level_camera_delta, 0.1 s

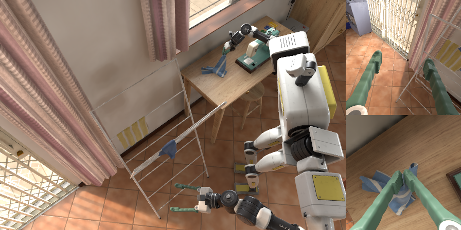R 378 1508 1514, -24 92 31, 93 14 33, 3. L -24 1142 257, -89 41 17, 19 0 98, 90. Camera 2408, -3 85 52, 100 4 0

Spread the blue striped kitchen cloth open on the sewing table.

R512480478504508516497 L500500500500500500499
